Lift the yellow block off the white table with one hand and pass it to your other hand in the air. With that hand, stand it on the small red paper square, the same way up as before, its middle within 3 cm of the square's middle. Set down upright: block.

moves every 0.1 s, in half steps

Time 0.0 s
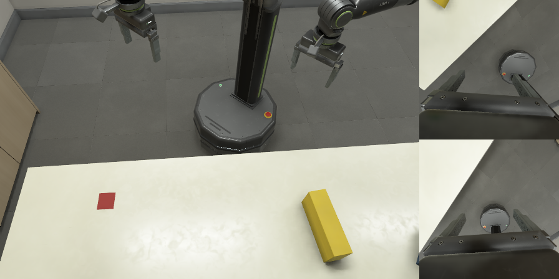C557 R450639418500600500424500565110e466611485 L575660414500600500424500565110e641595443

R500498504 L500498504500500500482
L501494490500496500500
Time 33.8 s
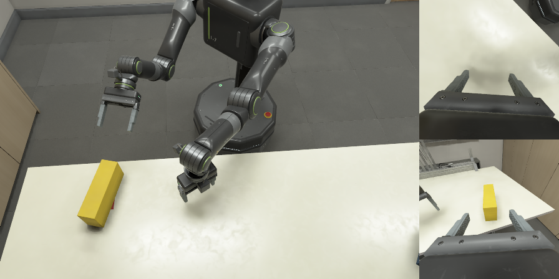C557 R421692386483538409402500518092e447720487 L489718344501600500583500556092e526680405

done
